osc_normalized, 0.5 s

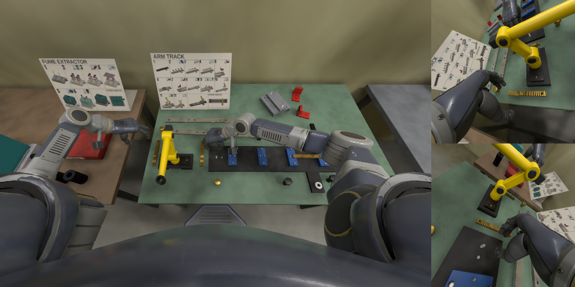R 429 10 77, 0 1 -100, 17 98 1, 32, tips 15 23 124, 24 70 126, 6 70 125, -10 40 66, -21 39 59. L 443 351 133, 0 0 -100, -50 87 0, 62, tips 15 -8 124, 24 -85 125, 7 -85 125, -10 -40 66, -21 -39 59. Base. Head 0 62. Camera 98 1 746, 47 0 -88, 0 -100 0

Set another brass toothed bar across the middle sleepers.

[0.020, 0.356, -0.160, -0.016, -0.001, 0.271, 0.34, 0.000, 0.000, 0.000, 0.000, 0.000, 0.000, 0.000, 0.000, 0.000, 0.000, 0.000, 0.000, 0.000, 0.000, 0.000, 0.000, 0.003, -0.001, 0.000, 0.000, 0.000, -0.30, 0.000, 0.000, 0.000, 0.000, 0.000, 0.000, 0.000, 0.000, 0.000, 0.000, 0.000, 0.000, 0.000, 0.000, 0.000, 0.000, 0.000, 0.000, 0.000, 0.000]
